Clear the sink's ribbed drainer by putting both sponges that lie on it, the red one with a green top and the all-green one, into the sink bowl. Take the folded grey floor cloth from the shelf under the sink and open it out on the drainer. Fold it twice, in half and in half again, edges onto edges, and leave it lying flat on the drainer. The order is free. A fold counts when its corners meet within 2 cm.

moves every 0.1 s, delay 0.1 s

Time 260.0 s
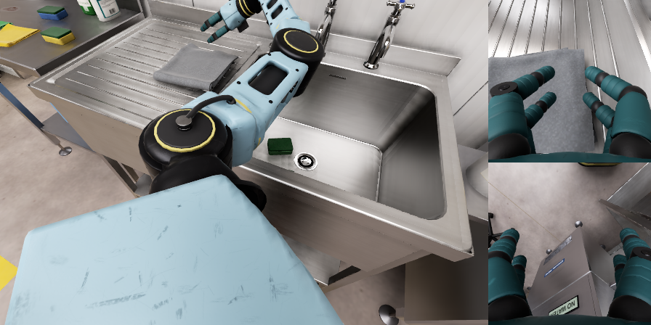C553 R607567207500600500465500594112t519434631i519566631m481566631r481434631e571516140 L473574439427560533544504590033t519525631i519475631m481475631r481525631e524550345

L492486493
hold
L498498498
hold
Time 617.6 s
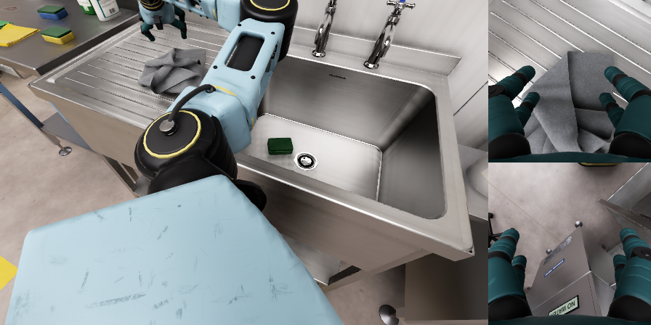C553 R606568207500600500466500594112t519434631i519566631m481566631r481434631e569518140 L441575431490577563599500516079t519548631i519453631m481453631r481548631e508542353

L499501500t500499500i500501500m500501500r500499500
L499502500t500496500i500505500m500505500r500495500
L498506502501499500500t500495500i500504500m500504500r500496500
L498509503501498500500t500490500i500509500m500509500r500490500
L497512505502498500500t500497500i500504500m500504500r500496500
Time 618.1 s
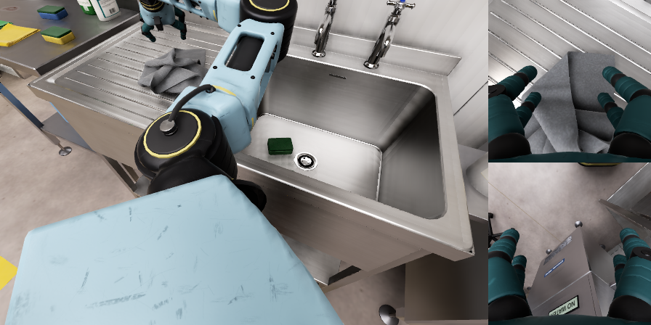C553 R606568207500600500466500594112t519434631i519566631m481566631r481434631e569518140 L440576431490577564599500516071t519543631i519456631m481456631r481544631e508542353

L497512505502497500500t500493499i500511499m500510499r500489499
L497513505t500495500i500508500m500508500r500492500
L497513505502497500500t500490500i500512500m500512500r500488500
L497514505502497500500t500491500i500507500m500508500r500493500
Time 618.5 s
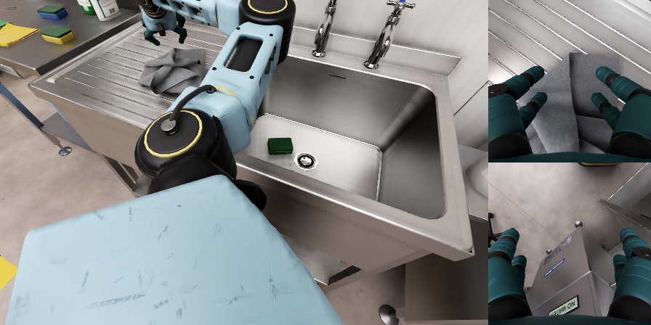C553 R606568207500600500466500594112t519434631i519566631m481566631r481434631e569518140 L440580433488575564598500519053t519535631i519466631m481466631r481534631e508544354

L497514505t500496500i500506499m500506499r500494499
L497514504501498500500t500496500i500505500m500504500r500496500
L498513502501498500500t500495500i500505500m500505500r500495500
L499512500i500504500
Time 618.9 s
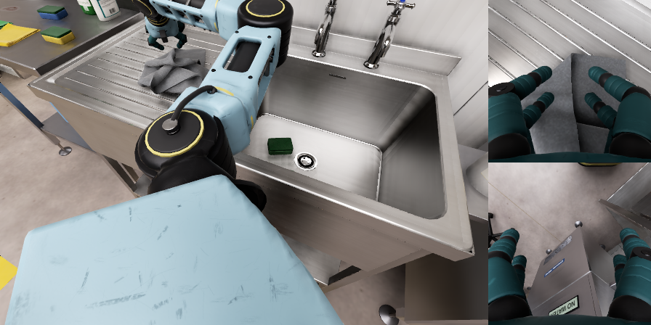C553 R606568207500600500466500594112t519434631i519566631m481566631r481434631e569518140 L439585435486575565598500521038t519528631i519474631m481473631r481527631e508545354

L499511498t500495500i500504500m500504500r500496500
L499511497t500496499i500507498m500507498r500494498
L499510496t500498500i500502500m500502500r500498500
L499508497t500496499i500507498m500507498r500493498
